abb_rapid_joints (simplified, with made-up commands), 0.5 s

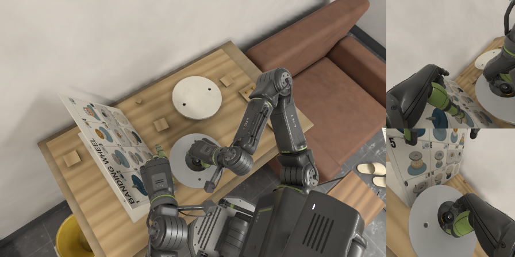R joints 124 41 -92 133 87 -96 102, 369 -124 110, 0 0 -100, 98 -21 0, 18, tips 16 25 124, 15 71 126, 6 44 64, -10 42 57, -22 41 52. L joints 115 37 -79 110 85 -53 38, 451 -23 239, 28 -33 -90, -59 68 -43, 71, tips 15 12 123, 15 -104 124, 6 -43 74, -10 -40 67, -21 -39 60. Torso joints 255. Base. Camera 339 115 904, 11 -40 -91, -90 -44 8
T_ROB_R: MoveAbsJ [124.5,40.7,-92.1,132.7,86.7,-95.9,101.6], v10, fine, tool0;
T_ROB_R: g_MoveTo 18.3;
T_ROB_R: Set_thumb [16.1,24.5,124.2];
T_ROB_R: Set_index [14.9,71.3,125.8];
T_ROB_R: Set_middle [6.3,44.3,64.2];
T_ROB_R: Set_ring [-10.2,42.0,57.4];
T_ROB_R: Set_little [-22.0,40.8,52.0];
T_ROB_L: MoveAbsJ [115.1,36.5,-78.9,110.3,84.5,-52.8,38.1], v10, fine, tool0;
T_ROB_L: g_MoveTo 70.7;
T_ROB_L: Set_thumb [15.4,11.8,123.1];
T_ROB_L: Set_index [15.0,-104.3,124.1];
T_ROB_L: Set_middle [6.0,-43.5,74.1];
T_ROB_L: Set_ring [-10.2,-39.9,66.5];
T_ROB_L: Set_little [-21.4,-39.0,59.5];
Set_torso [255.2];
Set_base [0.0,0.0,0.0];

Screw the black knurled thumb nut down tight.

T_ROB_R: MoveAbsJ [112.8,58.1,-83.9,128.7,97.3,-69.4,30.2], v150, fine, tool0;
T_ROB_R: g_MoveTo 22.8;
T_ROB_R: Set_thumb [16.2,20.8,124.2];
T_ROB_R: Set_index [15.2,73.7,125.7];
T_ROB_R: Set_middle [6.3,44.2,66.3];
T_ROB_R: Set_ring [-10.2,41.4,59.0];
T_ROB_R: Set_little [-22.0,40.8,53.7];
T_ROB_L: MoveAbsJ [115.0,36.5,-79.0,110.3,84.4,-52.7,38.1], v10, fine, tool0;
T_ROB_L: Set_thumb [16.2,11.7,123.2];
T_ROB_L: Set_index [14.9,-105.9,123.9];
T_ROB_L: Set_middle [6.0,-43.5,74.0];
T_ROB_L: Set_ring [-10.4,-40.1,67.0];
T_ROB_L: Set_little [-21.2,-39.0,59.5];
Set_base [0.1,0.0,0.0];
